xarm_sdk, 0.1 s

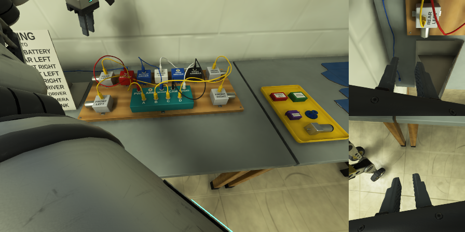R 363 -395 201, 16 26 -95, 84 -54 0, 21. L 382 661 240, -15 32 -94, -91 -42 1, 29. Base. Head 35 53. Camera 101 43 450, 49 34 -80, 58 -82 0
right.set_servo_cartesian([363.0, -395.1, 201.0, -179.9, -17.7, 57.0])
right.set_gripper_position(162)
left.set_servo_cartesian([381.7, 661.1, 239.6, 179.6, 20.5, -65.0])
left.set_gripper_position(223)
base.move(0.0, 0.0, 0.0)
head.move(35.2, 53.3)

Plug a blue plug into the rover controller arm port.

right.set_servo_cartesian([362.8, -395.1, 201.0, -179.9, -17.7, 57.0])
left.set_servo_cartesian([384.6, 690.1, 193.7, 179.9, 25.2, -73.4])
base.move(-0.2, 0.0, 0.0)
head.move(35.1, 53.3)
